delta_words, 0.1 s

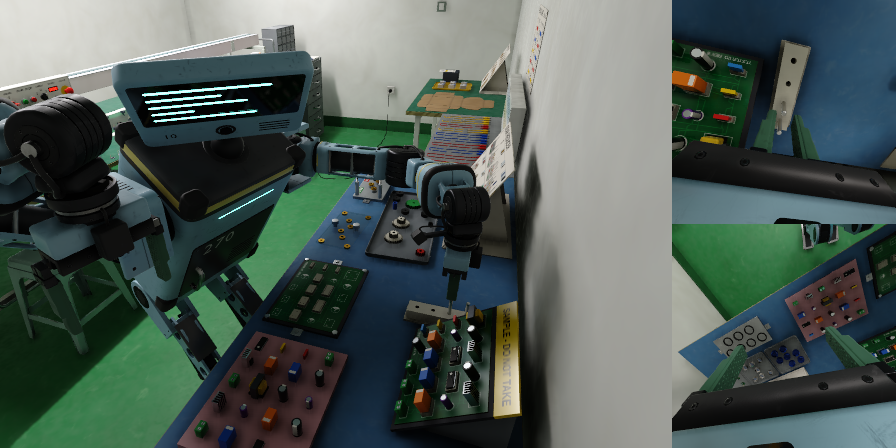R -280 337 406, 0 100 0, 58 0 81, 110. L 240 586 703, 0 100 0, 35 0 94, 22. Base. Camera 682, -1 51 86, 100 2 0

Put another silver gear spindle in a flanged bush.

R right 0 L right 1 down 4 B500500500
